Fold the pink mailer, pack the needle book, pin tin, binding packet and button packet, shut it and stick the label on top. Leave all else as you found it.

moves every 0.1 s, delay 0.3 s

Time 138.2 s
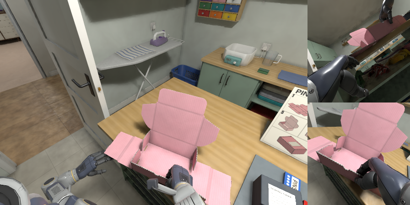C540 R515646306471595514535497594000t515540624i521553624m504552625r487551621l472549609e558637216 L443676339568559544451581468083t515502624i521404626m504404625r487404622l472403606e448634276 E514540

L502473505500512501500e480499493
L505473504499513502500e478498494
L506474504499513502500e477496497
L507474504499514502500e476494500
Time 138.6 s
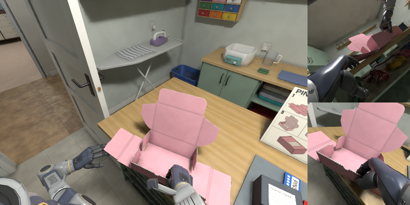C540 R515646306471595513535497594000t515540624i521553624m504552625r487551621l472549609e558637216 L443665341573560532445580476083t515502624i521404626m504404625r487404622l472403606e442634276 E514540

L509475503500514503500e476493503
L511477503500514504500e478491505
L513479504500514504500e480489509
L514480504500514503500e482488512
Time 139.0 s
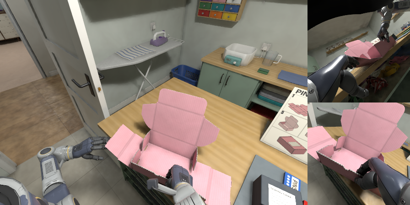C540 R515646306471595514535497594000t515540624i521553624m504552625r487551621l472549609e558637216 L445654342576563515438578487083t515502624i521404626m504404625r487404622l472403606e431631276 E514540

L515480503500514504500e483487513
L516481502500514504500e484487514
L518482502500513504500e488488514
L521483501500513504500m499498500e493489515
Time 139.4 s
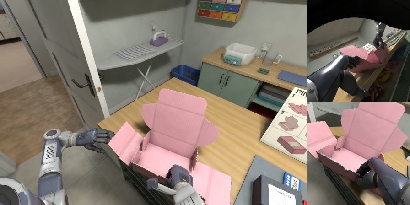C540 R515646306471595514535497594000t515540624i521553624m504552625r487551621l472549609e558637216 L450645343574568499432574502083t515502624i521404626m504405625r487404622l472403606e423626280 E514540

L524484500501513504500e497489516
L525485499501512504500m500500499e498489515
L526488499501511503500i500498499m501501500e498489514
L526491498501510503500e498490512
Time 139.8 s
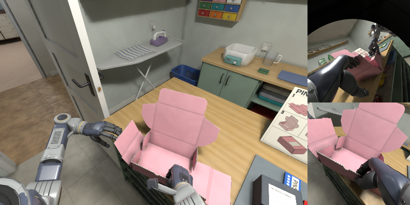C540 R515646306471595514535497594000t515540624i521553624m504552625r487551621l472549609e558637216 L458637343567572484429569516083t515502624i521405626m504404625r487404622l472403606e419620287 E514540

L526493496502507503500e499493509
L527494496502505503500e499495506
L526498494502503504500i500498500e500499502
L523501493502501505500
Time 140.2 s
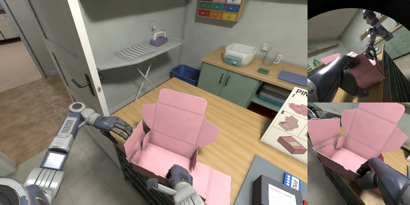C540 R515646306471595514535497594000t515540624i521553624m504552625r487551621l472549609e558637216 L469633342559576475429565529083t515502624i521405625m504404625r487404622l472403606e418616293 E514540

L519503493503500505500
L514503494502499504500
L508502496501499502500
Lm499499500
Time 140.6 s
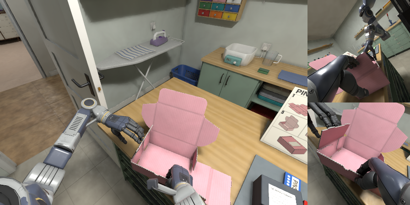C540 R515646306471595514535497594000t515540624i521553624m504552625r487551621l472549609e558637216 L480632340552582476426558535083t515502624i521405625m504405625r487404622l472403606e419617293 E514540

Lm499498500
hold
L501500499500500501500
L503502499501500502500m500498500
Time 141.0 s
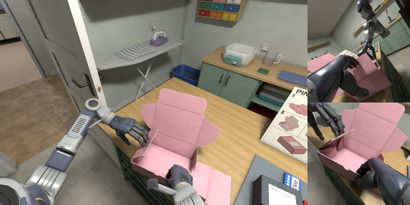C540 R515646306471595514535497594000t515540624i521553624m504552625r487551621l472549609e558637216 L482633339551583477425556535083t515502624i521404625m504405625r487404622l472403606e419617292 E514540

L505503498502500503500
L505504498502500504500m499498500
L505504498501500504500i500501500
L505505498501500504500
L505505498502500504500
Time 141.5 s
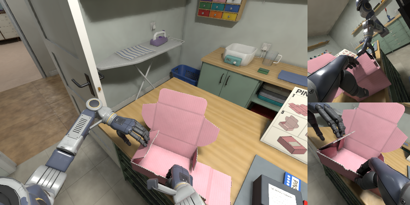C540 R515646306471595514535497594000t515540624i521553624m504552625r487551621l472549609e558637216 L483634339548585478423553536084t515502624i521403625m504404625r487404622l472403606e419617292 E514540

L504505498502500503500
L504505498502500503500
L504505498502500504500m500500501
L504505498501500504500
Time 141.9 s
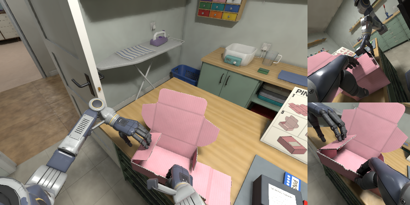C540 R515646306471595514535497594000t515540624i521553624m504552625r487551621l472549609e558637216 L484636338544588480421548537084t515502624i521404625m504403625r487404622l472403606e420618292 E514540

L504506499501500505500m500501501
L503507499502500505500
L502508499503500505500
Rt502532483i498482491r502494497 L502508498502500506500m499503501
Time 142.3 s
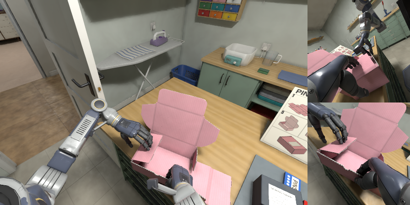C540 R515646306471595514535497594000t515540624i521553624m504552625r487551621l472549609e558637216 L485638338539590482418543538084t515502624i521404625m504402625r487404622l472403606e420618292 E514540

L503509498502499506500
L503510499502500506500m499505501
Rr501495498 L501499500500500500500
L501499500499500499500i500502500m499507502
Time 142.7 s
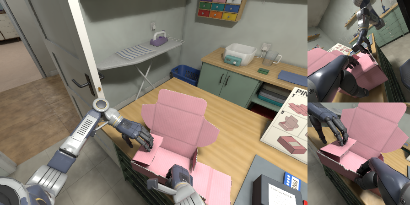C540 R515646306471595514535497594000t515540624i522552624m504552625r488551621l472549609e558637216 L486639338535592485416538539085t515502624i521403625m504401624r487404622l472403606e420618292 E514540

Li500502501
Li500501500
Li500499500
Li500499500
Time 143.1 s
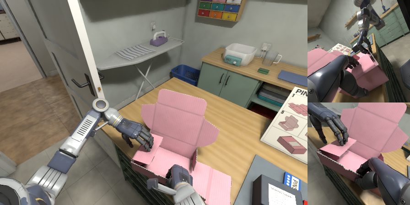C540 R515646306471595514535497594000t515540624i522552624m504552625r488551621l472549609e558637216 L486639338536592484417540539083t515502624i521405625m504404625r487404622l472403606e420618292 E514540

L500502499
L498501497499497501500m500504501
L496499494499494500500
L494498490499491500500
L494498487499489501500
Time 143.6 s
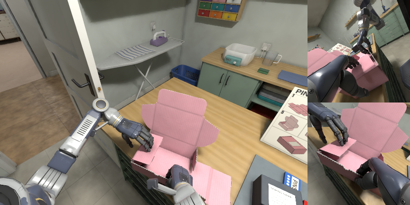C540 R515646306471595513535497594000t515540624i522552624m504552625r488551621l472549609e558637216 L485639338537592484416540537084t515502624i521404626m503404625r487404622l472403606e420619291 E514540

R500506498 L495499486500487501500
L497499486500486501500
L498499485500487501500m501501500
L498499486500487501500m501500500e510514468
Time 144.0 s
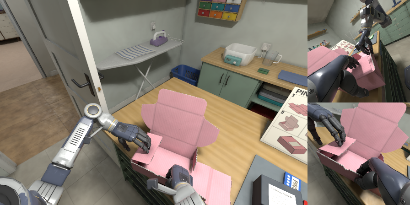C540 R515646306471595514535497594000t515540624i522552624m504552625r488551621l472549609e558637216 L483638333539592490411540522082t515502624i521404626m503406626r487404622l472403606e419625280 E514540

L499500487500486501500e514513468
Rl502498499 L500500488500486501500m500499499e520514469
L501500488500487500500
L501500488500487500500m500499499
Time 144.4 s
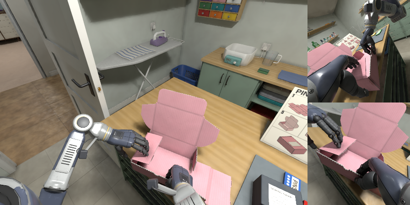C540 R515646306471595514535497594000t515540624i522552624m504552625r488551621l473549609e558637216 L482638327539592500408539500082t515502624i521404626m504406626r487404622l472403606e425631265 E514540

L502499488501486500500
L502499489501486501500
L504499492500487500500i500501500m500499500
L505499495500487500500e554498486
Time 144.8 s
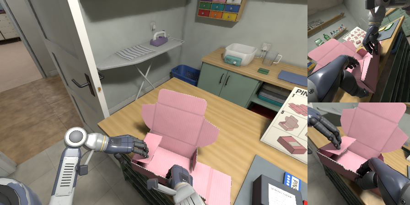C540 R515646306471595514535497594000t515540624i522552624m504552625r488551621l473549609e558637216 L483637323539592508410540483083t515502624i521404626m504405625r487404622l472403606e441637252 E514540

L507500496500486500500e549494485
L508501497500487500500e545491484
L509500501500488499500
L510500505501490499500i501500499
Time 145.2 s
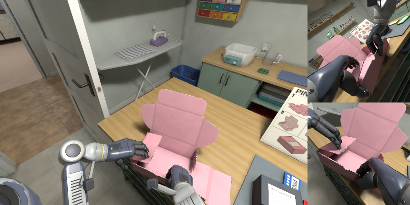C540 R515646306471595514535497594000t515540624i522552624m504552625r488551621l473549609e558637216 L485637321537591516416540464083t515502624i521405626m504404625r487404622l472403606e466637245 E514540

L509501507501493500500
L507500507501495500500
L504500504i500499500
Li500499501
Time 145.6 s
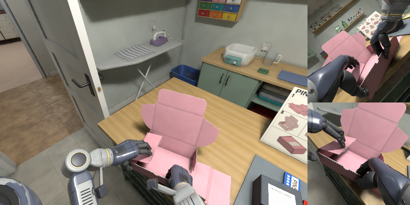C540 R515646306471595514535497594000t515540624i522552624m504552625r488551621l473549609e558637216 L488637323535591523423542452083t515502624i521405625m504404625r487404622l472403606e478633240 E514540

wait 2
Rt502525489i498486494m501493497r500497498l500499500
Rt500509497i499495498m500498499r500499499 Li500501500
Rt500499500i500501500m500501500r500501500l500501500
Rt500498500i500502500m500502500r500502500l500502500
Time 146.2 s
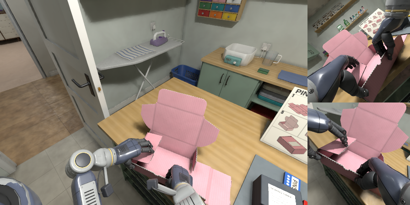C540 R515646306471595514535497594000t515540624i522552625m504552625r488551621l473549609e558637216 L489637324535591524424542451083t515502624i521403625m504404625r487404622l472403606e479632240 E514540

Rt500498500i501504500m500503500r500504500l499505501
Rt500497500i500504500m500504500r500505500l500505500
Rt500491500i500510501m500511500r500512501l499513500
Rt500492500i499508501r500510501
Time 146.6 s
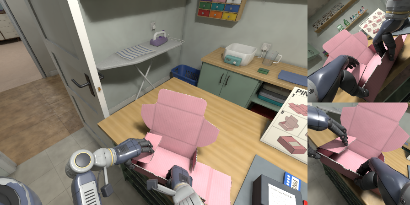C540 R515648305471595513535498593003t515537624i522555625m504555625r488554621l472552609e558637215 L489637324535591524424542451084t515503624i521404625m504404625r487404622l472403606e479632239 E514540

Rm500507500l500508500
Rl500506500 Li499501500
hold
Rl500503500
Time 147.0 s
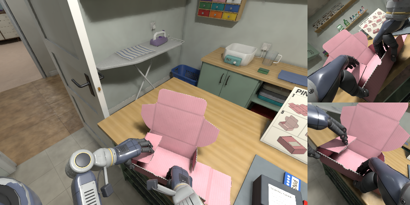C540 R515648305471595513536498593020t515529624i521564626m504565625r488565622l472564609e558637215 L489637324535591524424542451084t515503624i521404625m504404625r487404622l472403606e479632239 E514540

R500498499500499500500t500497500i500504500m500503500r500504500l500504500
R500492499500497499500
R501484499500496499500t500497500m500503500l500503500
R502477499501493498500t500493500i500507500m500507500r500507500l500507500
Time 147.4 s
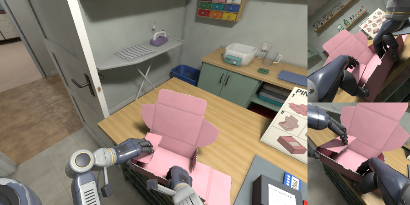C540 R515648305471595512535498594022t515528624i521565626m504566625r488566622l472568609e558637215 L489637324535591524424542451084t515503624i520404625m504404625r487404622l472403606e479632239 E514540

R504474499501489497500t500497500i500503500m500503500r500503500l500503500
R507478501501486497500t500493500i500506500m500506500r500506500l500506500 Li501502500
R510484503501484497500 Lt500499501i501502501
R512488504501483497500
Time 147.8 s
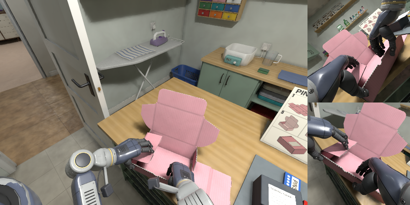C540 R516639305473596510524496597034t515522624i521572626m504572625r488572622l472574609e558638221 L489637324535591524424542451084t515503624i520404625m504404625r487404622l472403606e479632239 E514540

R512489505501483496500i500502500m500502500r500502500l500502500
R512490505501483496500 Li500501500
R512491505501483496500 Lt500498500m500502500r500506500l500505502
R512492505501483496500 Lt500492501i500504501m500503501
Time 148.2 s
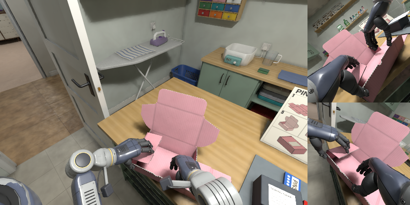C540 R521633307476597505499494600042t515518624i521575626m504575626r488576622l473578609e557638226 L489637324535591524424542451084t515503625i521404626m504404625r487404622l472403606e479632239 E514540

R512492506501483496500 Lt500486501i499507501m500505500
R512495507501483496500 Lt500488501i499506501m500503500
R512499509501483496500 Lt500493500i500505500m500502500r500501500
R512500510501483496500 Lt500499500m500501500r500502500l500502501
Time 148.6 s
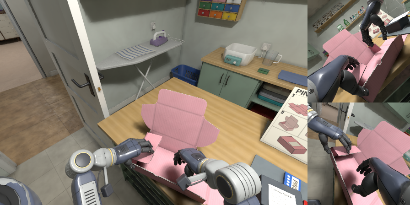C540 R526629310481598501472494596043t515518624i521576626m504576626r488577622l473578609e558638235 L489637324535591524424542451076t516498626i521405626m504407625r487409622l472407608e479632239 E514540

R511500510501483496500 Lt499502499i500502500r500503500
R511501510501483497500 Lt499503499i500502500l500503501
R511501510501483497500 Lt499504499i500501500r500502500
R511501510502483496500 Li500502500m500501500r500502500l500502500
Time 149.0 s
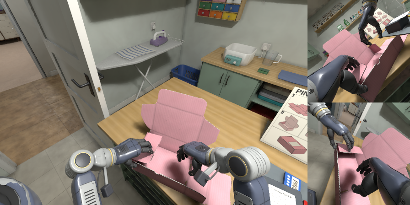C540 R532629314488599498447495585043t515518624i521576626m504576626r488577622l473578609e561636243 L489637324535591524424542451070t516493626i521408626m504409625r487411622l472409609e479632239 E514540

R512501510502483496500 Lr500502500l500502500
R512501510501484496500 Lt500501500l500501500
R511501510501484496500
R510505509501484496500 Lt500501500
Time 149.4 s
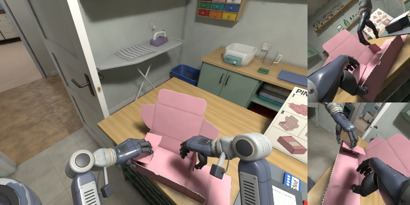C540 R537629319494600498426497568043t515518624i521576626m504576626r488577622l473578609e565633251 L489637324535591524424542451073t515497625i521407626m504410625r487413622l473412609e479632239 E514540

R509510508501487497500t500501500i500499500m500499500r500498500l500498500
R506518506500492498500t500506499i500496499m500498499 Li500501500
R503525504500496499500t500502500i500497500m500497500r500497500l500497500
R501525502t500505500i500497500m500498500
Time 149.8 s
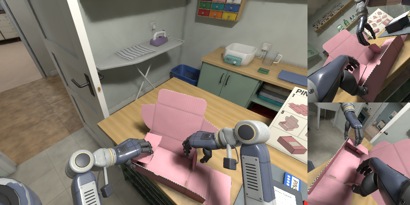C540 R542632324500600498413501549043t515518624i521576626m504576626r488576622l473578609e569630257 L489637324535591524424542451074t515498625i521407626m504410625r487414622l473412609e479632239 E514540

R500519501t500499500i500500501l500499500
R500509500t500499500
R499503499i500501500
hold
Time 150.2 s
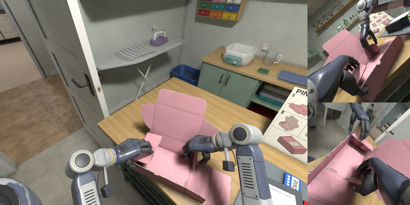C540 R543642325500600498411501545035t515522624i521572626m504573625r488574622l473576609e568632254 L489637324535591524424542451075t515498625i521407625m504410625r487414622l473412609e479632239 E514540

Lt500501500
R500499500
hold
hold
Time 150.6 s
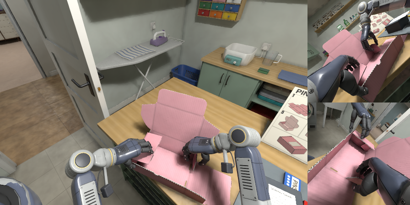C540 R543643325501600498411501546038t515521624i521573626m504573625r488573622l473576609e568632253 L489637324535591524424542451075t516499625i521407625m504410625r487414622l473412609e479632239 E514540

Rt500504500i500494500m500495500r500494500l500495500
hold
Rt500504500i500494500m500495500r500494500l500495500
Rt500504500i500494500m500495500r500494500l500495500
Ri500494500m500495500r500494500l500495500
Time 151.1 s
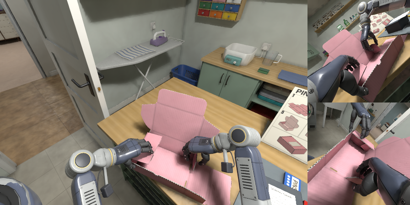C540 R543643325500600498411501546033t515522624i521570626m504571625r488571622l473573609e568632253 L489637324535591524424542451076t516499625i521407625m504410625r487414622l473412609e479632239 E514540

Rt500504500i500494500m500495500r500494500l500495500
Rt500504500i500494500m500495500r500494499l500495500
Rt500504500i500494500m500495500r500494500l500495500
Rt500504500i500494500m500495500r500494500l500495500
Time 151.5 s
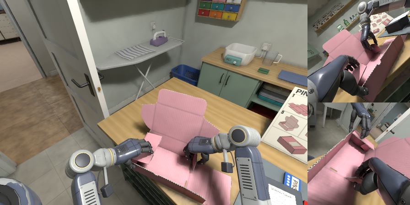C540 R543643325501600498411501546021t515527624i521562626m504564625r488562622l473566609e568632253 L489637324535591524424542451076t516499625i521407625m504410625r487414622l473412609e479632239 E514540

Rt500504500i500493500m500495500r500495500l500495500
Rt500504500i500493499m500495500r500494500l500495500
Rt500504500i500495499m500495500l500495500
Rt499500500m500494500r500499500l500495500
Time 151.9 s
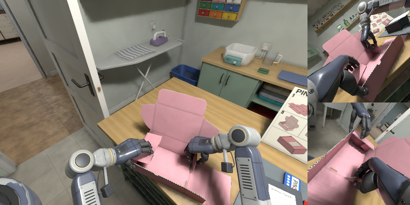C540 R543643325500600498411501546011t515531624i521556626m504559625r488556622l473561609e568632253 L489637324535591524424542451076t516499625i521407625m504410625r487414622l473412609e479632239 E514540

Rt500507498i499497499m500499499r500497499l500493500
Rt502520492i499490496m500497497r501495498l500494500
Rt504532485i498484492m501494495r501494497l501497499 Lt499502500i500499500m500495500r500495500l500497499
R500500498501500500500t504533484i498482491r501493497l502496499 Li500497500m500494500r500490500l500491497
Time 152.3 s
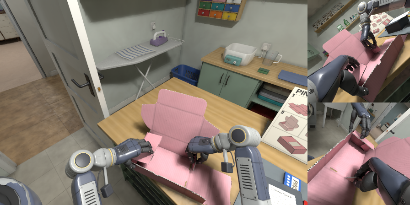C540 R543643325501600498411501545003t515533624i521550625m504552625r487554623l472554610e568632253 L489637324535591524424542451076t516499625i521407625m504410625r487414622l473412609e479632239 E514540

R499500496503500499500i497481490m500493497 Lt500503500r500490500
R499501494505501498500r501495498l501498499 Li501498500
R498502493507501496500i497480490r501495498l501498499
R498503492509500495500
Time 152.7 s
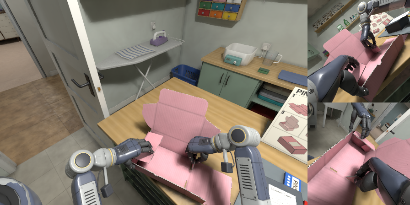C540 R543643325501600500411501545000t515538623i522549625m505551623r487551622l472551610e568633252 L489637324535591524424542451082t515501625i520404625m504405625r487405622l473405607e479632239 E514540

R497503492510500495500
R497504492510501496500
R498504493509501496500 Li500501500
R499503494507500496500
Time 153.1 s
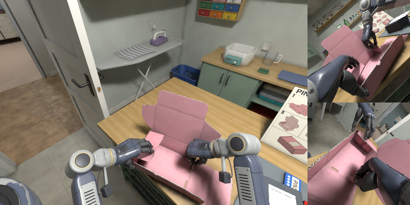C540 R542644323507599511411501545000t515537623i521549625m503551624r487551622l472551609e565635244 L489637324535591524424542451084t515503625i521403625m504404625r487403622l473403606e479632239 E514540

R499502495506500497500
R499501496
Li500502500
hold
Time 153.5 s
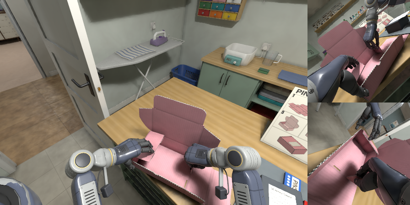C540 R542646321513596525411500545000t515537623i521549625m503551624r487551622l472551609e561637236 L489637324535591524424542451084t515503625i521403625m504404625r487403622l473403606e479632239 E514540

Ri497479489l500499500
hold
hold
R500502499 Li500502501
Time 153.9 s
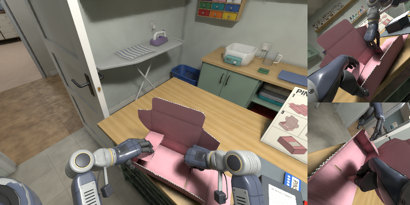C540 R541646321513596525411500545000t515537623i521549625m503551624r487551622l472551610e561637236 L489637324535591524424542451084t515503625i521404625m504404625r487403622l473403606e479632239 E514540

R500505499l500498499
R500508498
R500509498
R501509498
hold
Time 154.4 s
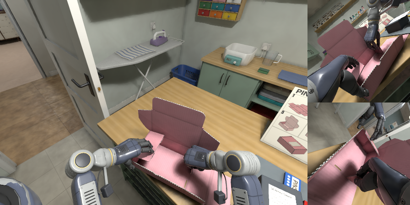C540 R541647321513596526411500545000t515537623i521549625m503550623r487551622l472551609e560638235 L489637324535591524424542451083t515503625i521404626m504404625r487403622l473403606e479632239 E514540

R501508499
Rt505532484i498482491l501498500
hold
Li500501500
hold
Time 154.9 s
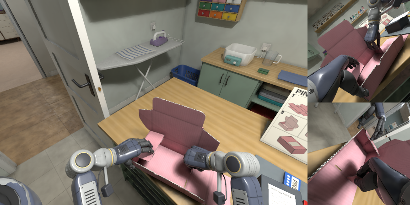C540 R541647322513595527411500545000t515537623i521549625m503550623r487551622l472551609e561638235 L490637324535591524424542451083t515503625i521405626m504404625r487403622l473403606e479632240 E514540

hold
L501500501i501500500
L502501503499500501500
L502502505
L502502505499500502500
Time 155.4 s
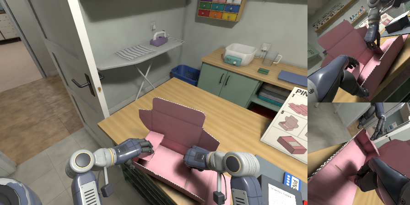C540 R541647322513595527411500545000t515538623i520549625m503550623r487551622l472550610e561638235 L490637324535591524424542451083t515503625i521405626m504404625r487403622l473403606e479632240 E514540

L502501506499500502500i499500500
L503501506499500501500
L503501505499500501500
L503502505499500502500t499499500
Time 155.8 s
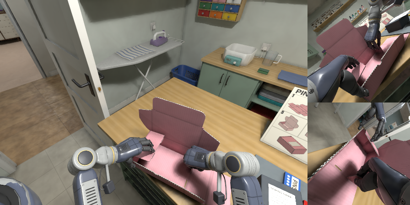C540 R541647322513595527411500545000t515538623i520549625m503550623r487551622l472550610e561638235 L490638326533592523423540450083t515503625i522404625m504404625r487403622l473403606e475634241 E514540

L503502505498500504500
Rl501497499 L502503505497500505500
L502504505496500506500
L502505503496500507500
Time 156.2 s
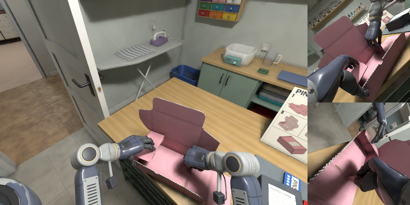C540 R541647322513595527411500545000t515538623i520549625m503550623r487551622l471550610e561638235 L491639329531593521422537450084t516503625i521404625m504404625r487403622l473403606e469636243 E514540

L502506503496500507500t498499500
L501506502496499506500
L500506502497499504500t498498500m500501501
L500505502498498503500m499502501
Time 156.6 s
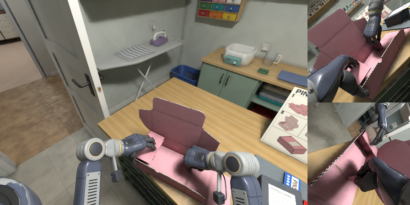C540 R541647322513595526411500545000t515538623i520549625m503550623r487550622l471550610e561638235 L491640330522596515419527448084t516503625i521404625m504403625r487403622l473403606e455638248 E514540

L499505502498498503500
L498506503498498502500t499498499m499502500
L497507503499497501500r499501500
L498506502
